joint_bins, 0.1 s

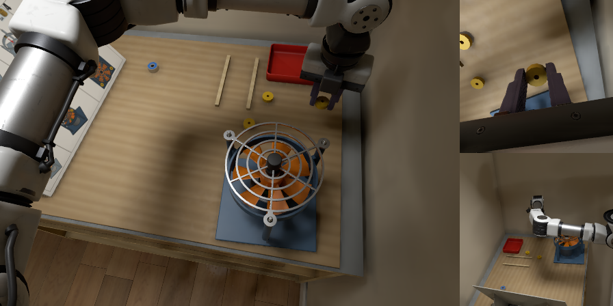R joints 3 96 99 87 83 82 -70, 634 -409 114, -1 1 -100, -33 -94 0, 26. Torso joints 676. Base. Camera 274 -255 605, 44 7 -90, 2 -100 -6

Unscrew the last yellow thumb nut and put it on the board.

133 120 131 110 131 124 166 0 128 128 128 128
